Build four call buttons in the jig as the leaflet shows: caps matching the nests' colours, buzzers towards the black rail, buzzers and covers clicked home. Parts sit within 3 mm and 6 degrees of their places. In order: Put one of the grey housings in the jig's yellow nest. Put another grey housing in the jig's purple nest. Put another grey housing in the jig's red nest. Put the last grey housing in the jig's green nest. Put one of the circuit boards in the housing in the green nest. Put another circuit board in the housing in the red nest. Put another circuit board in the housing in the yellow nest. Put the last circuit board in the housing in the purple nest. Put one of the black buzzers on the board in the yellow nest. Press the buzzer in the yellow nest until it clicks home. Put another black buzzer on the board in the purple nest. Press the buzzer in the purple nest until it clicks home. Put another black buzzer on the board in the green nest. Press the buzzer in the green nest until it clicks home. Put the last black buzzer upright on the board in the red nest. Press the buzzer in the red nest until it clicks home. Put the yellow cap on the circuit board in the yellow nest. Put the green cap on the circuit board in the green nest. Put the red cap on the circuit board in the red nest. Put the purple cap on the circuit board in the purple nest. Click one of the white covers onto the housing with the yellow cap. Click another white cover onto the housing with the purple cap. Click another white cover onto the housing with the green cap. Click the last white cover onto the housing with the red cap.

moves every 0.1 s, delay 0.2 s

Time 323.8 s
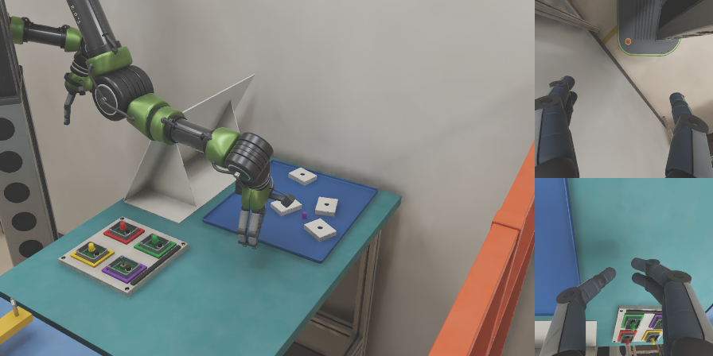C530 R496682510493600493471492405021t500480646i512518647m488518646e422612546 L362683674512599503403512477126t500575645i512426647m488426647e294594657

R545508569500491499500
R535509571501493499500
R528510569501495499500
R521510562501496499500
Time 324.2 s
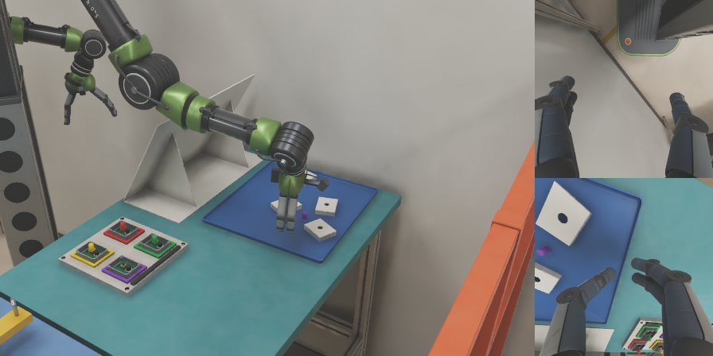C530 R514685530494600492483491402021t500480646i512518647m488518646e437606548 L362683674512599503403512477126t500575645i512426647m488426647e294594657

R515511556
R511511545
R507512536
R505511524
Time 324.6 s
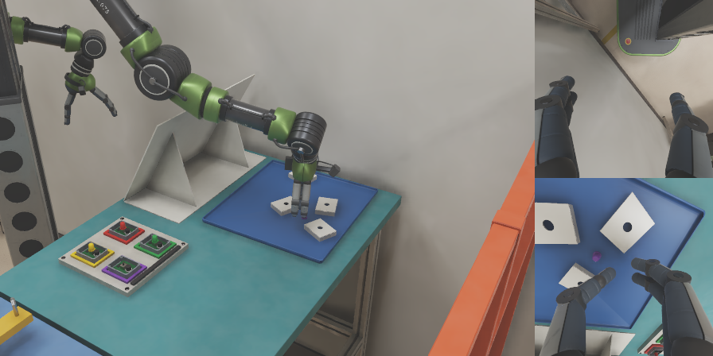C530 R523689552494600493487492401021t500480646i512518647m488518646e444603556 L362683674512599503403512477126t500575645i512426647m488426647e294594657

R502510515
hold
R499503503
hold
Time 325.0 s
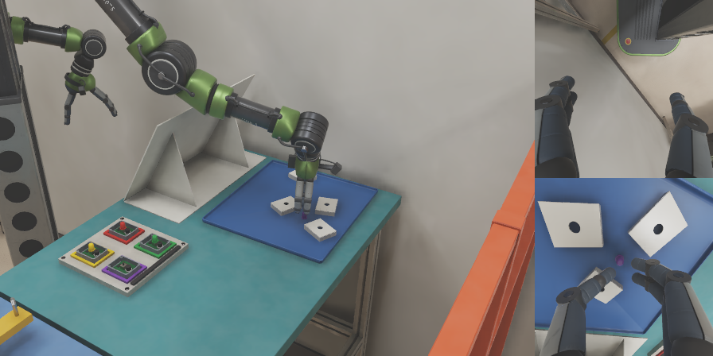C530 R524693558495600493487492401021t500480646i512518647m488518646e447602558 L362683674512599503403512477126t500575645i512426647m488426647e294594657

hold
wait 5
R498498500
hold
hold
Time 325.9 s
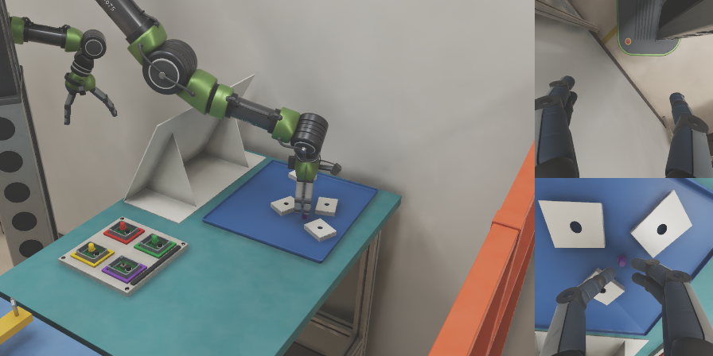C530 R524693559495600493487493401021t500480646i512518647m488518646e447602558 L362683674512599503403512477126t500575645i512426647m488426647e294594657

hold
R498506501
R498513501
R498515501
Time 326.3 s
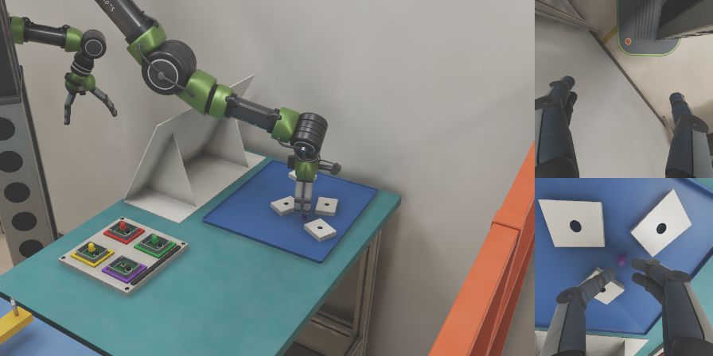C530 R524693558495600493487493401021t500480646i512518647m488518646e446602558 L362683674512599503403512477126t500575645i512426647m488426647e294594657

R499512500
hold
hold
hold
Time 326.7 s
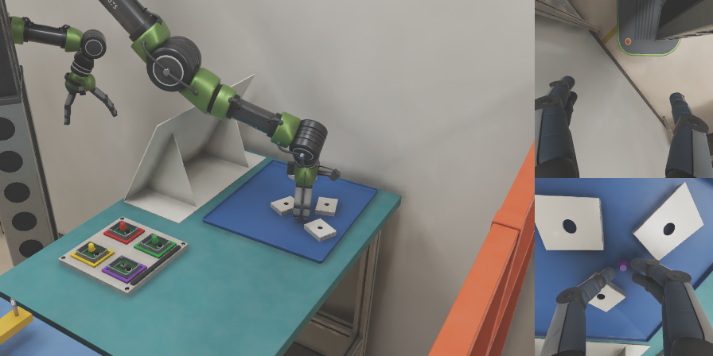C530 R524698559495600493487493401021t500480646i512518647m488518646e449600558 L362683674512599503403512477126t500575645i512426647m488426647e294594657

hold
Rt500504500i500496500m500496500
Rt500505500i500495500
Rt500505500i500495500m500495500
Rt500505500i500495500m500495500
Rt500505500i500495500m500495500
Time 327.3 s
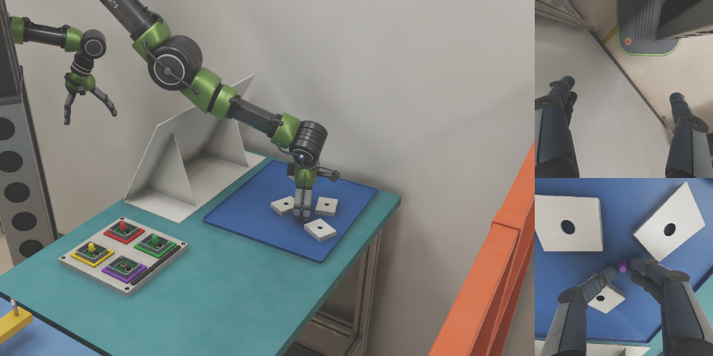C530 R524698559495600493487493401016t500483646i512516647m488516646e450599558 L362683674512599503403512477126t500575645i512426647m488426647e294594657

Rt500502499i500498499m500499499
Rt500505498i500496499m500497499
Rt500505498i500496498m500497499
hold
